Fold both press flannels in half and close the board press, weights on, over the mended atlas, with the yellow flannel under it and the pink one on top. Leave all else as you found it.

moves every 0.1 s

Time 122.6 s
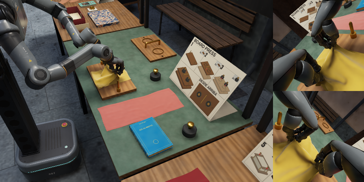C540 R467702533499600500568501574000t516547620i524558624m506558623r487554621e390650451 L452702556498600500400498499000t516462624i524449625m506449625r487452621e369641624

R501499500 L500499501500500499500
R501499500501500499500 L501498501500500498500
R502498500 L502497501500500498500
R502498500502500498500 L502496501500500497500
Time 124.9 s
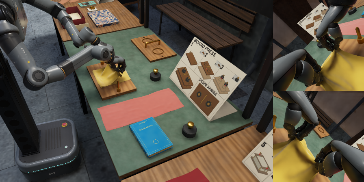C540 R471700534507599509567489573000t516547620i524558624m506558623r487554621e388651450 L457698558511599501401511499000t516462624i524449625m506449625r487452621e367641626

R503505501 L503506502
R502507501 L503507502
R502507501 L502508501
R501508500 L501509500
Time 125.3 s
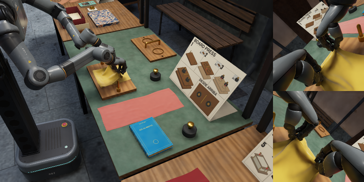C540 R472702535507599508567489573000t516547620i524558624m506558623r487554621e388651452 L458701558511599501401511499000t516462624i524449625m506449625r487452621e367642625

R499507499 L499509500e500500499
R497507498 L497508499500500501500
R495506498499500501500 L496507498
R494506498 L495507498500500502500
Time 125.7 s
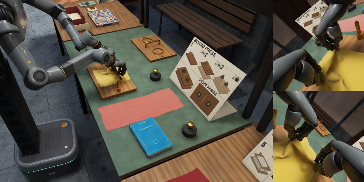C540 R471705534506599508567490573000t516547620i524558624m506558623r487554621e387652452 L457705558510599501401510499000t516462624i524449625m506449625r487452621e367643624

R494505497499500501500 L494506498
R494505497 L494505498499500501500
R494505497499500501500 L494505497499500501500
R493505497 L494505497
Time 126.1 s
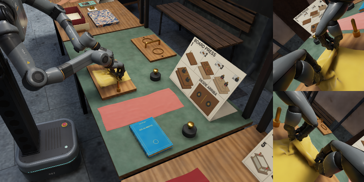C540 R468708533505600507567492573000t516547620i524558624m506558623r487554621e386652451 L454707557508600500400508499000t516462624i524449625m506449625r487452621e366644624

R493505497 L494505497
R494504498 L494505497
R495503498 L494504497
R495502498 L494503497
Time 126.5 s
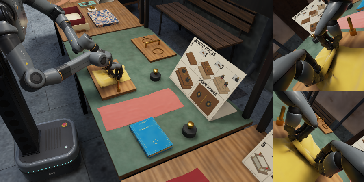C540 R466709532505600506567492573000t516547620i524558624m506558623r487554621e384653450 L452709556508600500400508498000t516462624i524449625m506449625r487452621e365645623

R496502498 L495502498
R497501499 L497501499
L498501500
R499500500
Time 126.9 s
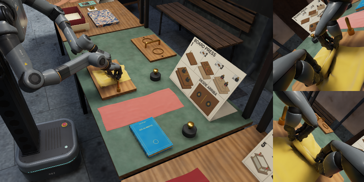C540 R464710531505600506567492573000t516547620i524558624m506558623r487554621e383653449 L450710555508600500400508499000t516462624i524449625m506449625r487452621e364646623

hold
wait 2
Rt505522488i499483493m500492497 L500499500t506466483i498521490m500510494r500499501
R500499500t503509496i499491497m500496499r500503500 Lt503478491i499512494m500505496r500497501
Rt501490502i500503500m500504501r499509500 L500499500t501498498i500496499m500494499r499490501
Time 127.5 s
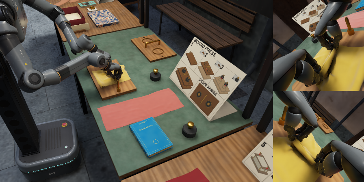C540 R464710531505600506567492573000t516546621i524558624m506558624r487555621e383653449 L450710555508600500400508499000t516461624i524448625m506448625r487450621e364646623

R500498500t501487503i500503501m500502501r499506500 L500499500t501499500i500497500m500497500r499494500
Rt501480503i501509501m500509501r499509500 L500498500t501506500i501492499m500492500r499492500
R500499500t500490502i500504501m500503501r500502500 Lt501505500i501495499m500496500r500497499
R500499500t500491501i501506500m500506500r499506500 L500499500t500509500i501492499m500492500r499492500
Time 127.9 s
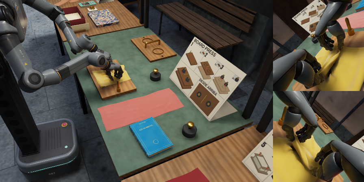C540 R464709531505600506567492573018t517529624i525564625m506564625r486563621e383653449 L450709555508600500400508499008t517465623i525441624m506441624r486442621e364646623

Rt500499500i500501500m500501500r500502500 L500499500t500503500i500498500m500498500r500497500
R500499500t500494500i501506500m500506500r499507500 L500498500t500507500i501494501m500494500r499493500
R500498500t500499500i500501500m500501500r500501500 Lt500503500i500497501m500497500r500497500
R500496500t500494500i501506500m500506500r499506500 L500498500t500508500i501492500m500492500r499492500
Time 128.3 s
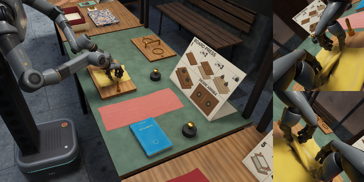C540 R464709531505600506567492573026t517525624i525568625m506568625r486568621e383653449 L450709555508600500400508499019t517471623i525435625m506435624r486435621e364646623

R500494500t500499500i500501500m500501500r500501500 L500496500t500502500i500498500m500498500r500498500
R500489499499501500500t500494500i501506500m500507500r499507500 L500492501501499501500t500507500i501494500m500494500r499493500
R501484499499501501500t500499500i500501500m500501500r500501500 L499489501500499502500t500502500i500498500m500498500r500498500
R501477499499501502500t500494500i501506500m500506500r499506500 L499486501500498502500t500508500i501493500m500493500r499493500
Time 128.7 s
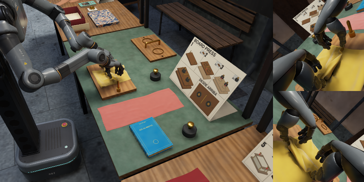C540 R464703531504600505568493573035t517521624i526572625m506573625r485573621e383652448 L450705555506600500400506497030t517476623i526430625m506430624r485430621e365645624

R501472497498501502500t500499500i500501500m500501500r500501500 L500485501500497502500t500511500i501489500m500489500r499489500e506493502
R501469493498502501500t500494500i501506500m500506500r499506500 L501488499500496503500t500513500i501487500m500487500r499488500
R502469488498503501500t500499500i500501500m500501500r500501500 L501492498500495503500r499491500
R503471482499504502500t500494500i501506500m500506500r499506500 L502494496500494502500
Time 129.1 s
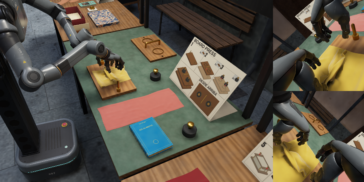C540 R465690527502600503571497570043t517517624i526577625m506577625r485577621e386648445 L450701555503600500400503491056t517489623i527417625m506417624r484417621e367643624

R503473478499505502500t500499500i500501500m500501500r500501500 L503495495500494501500
R502477474499505502500t500493500i501506500m500506500r499506500 L503496493500494501500
R501480471499505501500t500498500i500501500m500501500r500501500 L503498494500493501500
R499484469499506500500t500493500i501506500m500506500r499506500 L503499493500493501500
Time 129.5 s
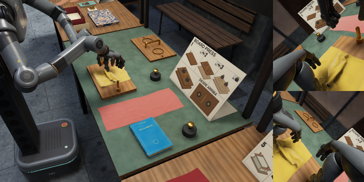C540 R466681515501600501576498565052t517513624i527581625m506581625r484581621e384643438 L452699553501600500402501481057t517490623i527416625m506416624r484416621e369644619

R495489468500507500500t500499500i500501500m500501500r500501500 L503500492500493500500
R491492468500507500500t500493500i501506500m500506500r499506500 L503500492500494500500
R488493467500506501500t500498500i500502500m500502500r500502500 L503500492500494500500
R487494468499506501500t500493500i501507500m500507500r499507500 L503500492500495500500
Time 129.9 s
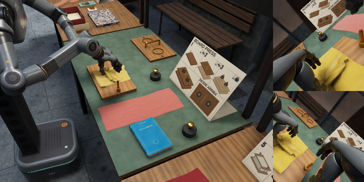C540 R462677501501600502582499557061t517508624i527586625m506586625r484586621e376639429 L453699549501600500404501472057t517490623i527416625m506416624r484416621e371645613

R486495468499506500500t500497500i500503500m500503500r500503500 L503501492500495500500
R485496468500506500500t500492500i501508500m500508500r499508500 L503501493500495500500
R485497467500505500500t500489500i501511500m500511500r499511500 L503501494500495499500
R487498467500505500500t500485498i501515499m500516499r499512500 L503501494500496499500
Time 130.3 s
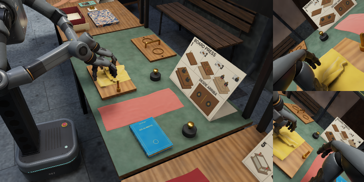C540 R456675487501600501587498550083t517497624i528597625m506596625r483597621e364635422 L455700546501600500406501465057t517490623i527416625m506416624r484416621e373645608

R489500466500505501500t500488497i501511498m500513499r499512500 L502501495500497500500
R490502466499504501500t500493498i501506498 L502501496500497500500
R491503467499503500500m500503500r500505500 L502502496
R492504469500503500500 L502503496500498500500
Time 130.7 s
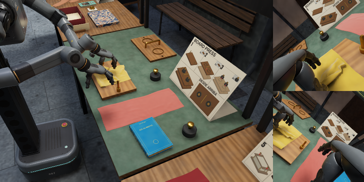C540 R452676474501600501589499545096t516488622i529605623m506607624r482606621e352631419 L455701544501600500408501462057t517490623i527416625m506416624r484416621e374646605

R492504471 L502502497
R493504476499502500500 L501502497500499500500
R495503482 L501502498500499500500
R497502488 L500501499
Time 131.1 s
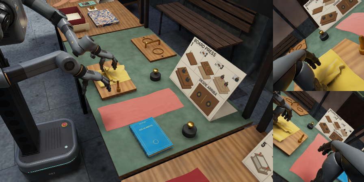C540 R449678463501600501591499542096t516488622i529606623m506607625r482607621e345629418 L456702543501600500408501460057t517490623i527416625m506416624r484416621e374646603

R498501493
R499501497 L500501500
hold
hold
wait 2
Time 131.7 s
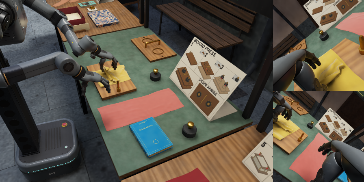C540 R448678462501600501591499542096t516488622i529606623m506607625r482607621e344628418 L456702543501600500408501460057t517490623i527416625m506416624r484416621e374646602

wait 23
L500501500
L499502500t500499500i500501500m500501500r500501500
L499505499
L499508499500500499500t500498500i500502500m500502500r500502500
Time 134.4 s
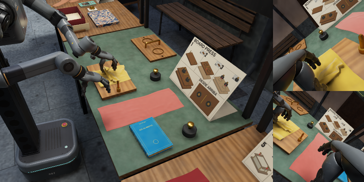C540 R448678462501600501591499542096t516488622i529606623m506607625r482607621e344628418 L456703543501600500408501460056t517489623i527417625m506417624r484417621e374646602

L499510498t500495500i500502500m500501500e501500498
L498512497t500498500i500502500m500502500r500502500
L499513497501500499500t500496500i500502500m500501500
L498514497t500493500i500505500m500503500r500502500
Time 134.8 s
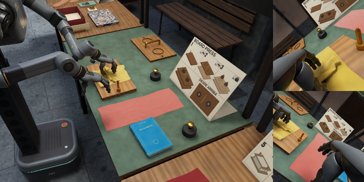C540 R448678462501600501591499542096t516488622i529606623m506607625r482607621e344628418 L455708542502600501409502460051t517486623i527419625m506418624r484419621e374647601

L499511497t500499500i500501500m500501500
L499509498t500502500m500501500
L500506499
L500504499
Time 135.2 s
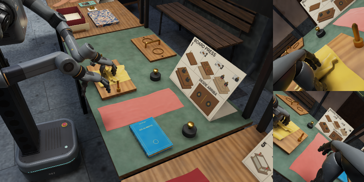C540 R448678462501600501591499542096t516488622i529606623m506607625r482607621e344628418 L455712541502600501409503460049t517485623i527420625m506420624r484420621e373647598

L500502500500500499500
hold
hold
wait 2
L500503500
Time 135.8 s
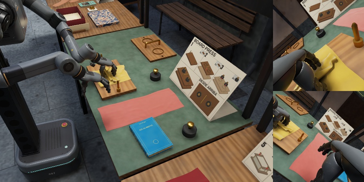C540 R448678462501600501591499542096t516488622i529606623m506607625r482607621e344628418 L455713541503600501409503460049t517486623i527420625m506420624r484420621e373648598

L500505500
L500504500
L499504501
hold
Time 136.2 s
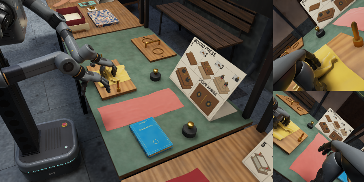C540 R448678462501600501591499542096t516488622i529606623m506607625r482607621e344628418 L455713541503600501408503460049t516485623i527420625m506420624r484420621e373648598

hold
hold
L500503501t501504501i500498500m500498500r500498500
L501503501t501505501m500497500
L502504502t501507500i500496500m500496500r500496500
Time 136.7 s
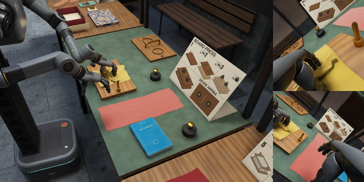C540 R448678462501600501591499542096t516488622i529606623m506607625r482607621e344628418 L456713541503600501408503460052t516487624i527419625m506418624r484418621e373648598

L503504502t501508500i500496500m500496500r500496500
L503503502t501508500
L502503501t501510500i500496500m500496500r500496500
L502503501
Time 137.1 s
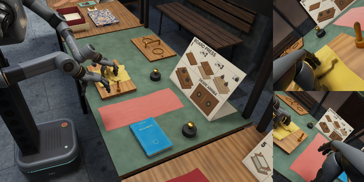C540 R448678462501600501591499542096t516488622i529606623m506607625r482607621e344628418 L457713541503600501409503460064t517494624i527414625m506414624r484414621e373647598

L502503501t501510499i500495500m500495500r500495500
L502503502t501509499i500496500m500496500r500496500
L502503502t501510499i501494500m500494500r499494500
L503503502m500494500
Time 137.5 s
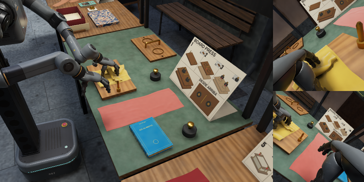C540 R448678462501600501591499542096t516488622i529606623m506607625r482607621e344628418 L458714542503600501409503460076t518502623i528410625m506410624r483409621e374647597

L503503501t500508499i500495500m500492500r500495500
L502503501t500507499i500496500m500493500r500496500
L502503501t500507499i500495500m500491500r500495500
L502503501t500506499i500496500m500492500r500496500
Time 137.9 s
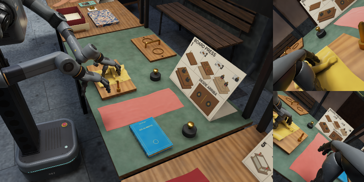C540 R448678462501600501591499542096t516488622i529606623m506607625r482607621e344628418 L460714543503600501409503460091t517509623i528402625m506400624r483402621e374647597

L502503501t500506498i500495500m500492500r500495500
L502503502t500506498i500496500m500493500r500496500
L502503502t500506498i500496500m500493500r500495500
L503503502t500504498i500497499
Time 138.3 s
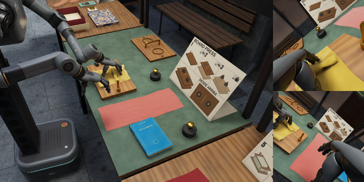C540 R448678462501600501591499542096t516488622i529606623m506607625r482607621e344628418 L460714543503600501409504460096t517514621i529397625m506394624r482398621e374646596

L503503502t500503498i500497499m500493499r500495500
L503503502t500501499
Lt501498500i500495498
Lt501496502m500498500
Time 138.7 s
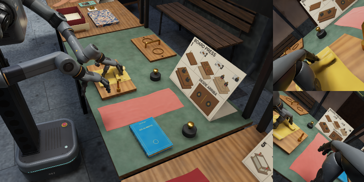C540 R448678462501600501591499542096t516488622i529606623m506607625r482607621e344628418 L462714543504600502409504460096t517516620i529395624m506389624r482393621e375646596

Lt501494502m500499500
Lt501492503i500497499m500500501
Lt501491503m500501500
Lt501491503m500502501
